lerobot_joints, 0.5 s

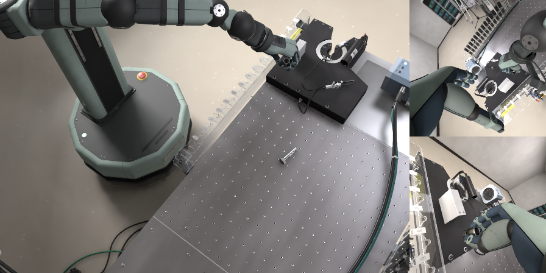R joints 105 -23 43 40 24 -15 -35, 643 175 89, 12 8 -99, 80 58 14, 12, tips 13 26 104, 18 50 105, 4 49 106, -10 44 103. L joints 166 23 17 105 30 -23 -19, 530 246 281, 0 0 -100, -100 0 0, 81, tips 13 10 103, 18 -89 104, 3 -89 105, -11 -90 102. Torso joints 654. Camera 1012 -523 1110, -35 33 -88, 79 61 -8
{"right_j1.pos": 105.3, "right_j2.pos": -22.7, "right_j3.pos": 43.0, "right_j4.pos": 39.8, "right_j5.pos": 24.3, "right_j6.pos": -15.3, "right_j7.pos": -35.4, "right_grip.pos": 14, "right_thumb_x.pos": 13.1, "right_thumb_y.pos": 25.7, "right_thumb_z.pos": 104.3, "right_index_x.pos": 17.8, "right_index_y.pos": 50.4, "right_index_z.pos": 104.9, "right_middle_x.pos": 3.7, "right_middle_y.pos": 49.3, "right_middle_z.pos": 106.1, "right_ring_x.pos": -10.4, "right_ring_y.pos": 44.0, "right_ring_z.pos": 102.6, "left_j1.pos": 166.1, "left_j2.pos": 22.8, "left_j3.pos": 17.2, "left_j4.pos": 104.7, "left_j5.pos": 30.2, "left_j6.pos": -23.1, "left_j7.pos": -19.4, "left_grip.pos": 100, "left_thumb_x.pos": 12.6, "left_thumb_y.pos": 10.3, "left_thumb_z.pos": 103.3, "left_index_x.pos": 17.8, "left_index_y.pos": -89.0, "left_index_z.pos": 104.3, "left_middle_x.pos": 3.4, "left_middle_y.pos": -89.5, "left_middle_z.pos": 105.3, "left_ring_x.pos": -10.6, "left_ring_y.pos": -90.1, "left_ring_z.pos": 102.1, "t1.pos": 654.0}

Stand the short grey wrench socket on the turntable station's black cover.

{"right_j1.pos": 102.7, "right_j2.pos": -23.7, "right_j3.pos": 42.1, "right_j4.pos": 37.5, "right_j5.pos": 22.2, "right_j6.pos": -15.1, "right_j7.pos": -36.3, "right_grip.pos": 0, "right_thumb_x.pos": 13.1, "right_thumb_y.pos": 35.2, "right_thumb_z.pos": 101.4, "right_index_x.pos": 17.2, "right_index_y.pos": 45.0, "right_index_z.pos": 103.2, "right_middle_x.pos": 3.5, "right_middle_y.pos": 44.3, "right_middle_z.pos": 103.8, "right_ring_x.pos": -10.4, "right_ring_y.pos": 43.9, "right_ring_z.pos": 102.6, "left_j1.pos": 166.1, "left_j2.pos": 22.8, "left_j3.pos": 17.2, "left_j4.pos": 104.7, "left_j5.pos": 30.2, "left_j6.pos": -23.1, "left_j7.pos": -19.4, "left_grip.pos": 100, "left_thumb_x.pos": 12.6, "left_thumb_y.pos": 10.3, "left_thumb_z.pos": 103.3, "left_index_x.pos": 17.8, "left_index_y.pos": -89.0, "left_index_z.pos": 104.3, "left_middle_x.pos": 3.4, "left_middle_y.pos": -89.5, "left_middle_z.pos": 105.3, "left_ring_x.pos": -10.6, "left_ring_y.pos": -90.1, "left_ring_z.pos": 102.1, "t1.pos": 654.0}
